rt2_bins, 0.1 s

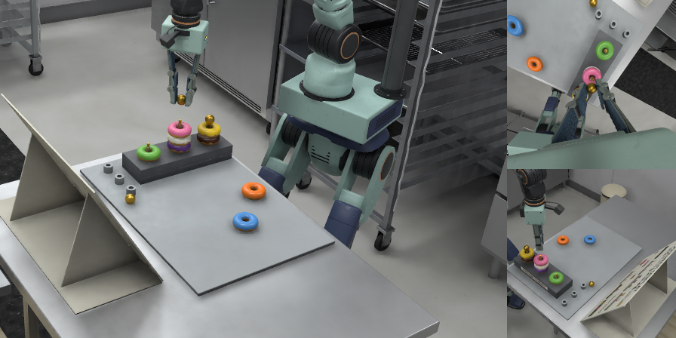R 471 -147 197, 0 0 -100, 43 -91 0, 22. Base. Camera 1871 941 1098, -72 -45 -52, -57 81 9

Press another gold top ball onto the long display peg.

0 128 128 127 128 128 128 255 128 128 128
